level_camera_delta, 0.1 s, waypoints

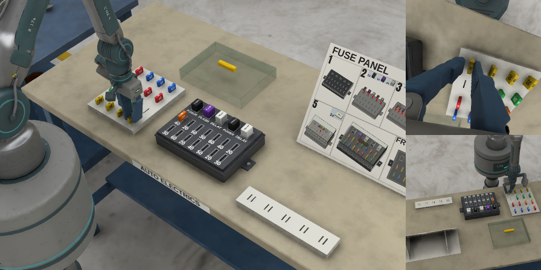R -320 1179 1310, -1 100 -1, -76 0 65, 19. Base. Camera 1221, -6 70 71, 100 8 0

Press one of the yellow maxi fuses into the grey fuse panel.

R502509499500500500500 B501499500
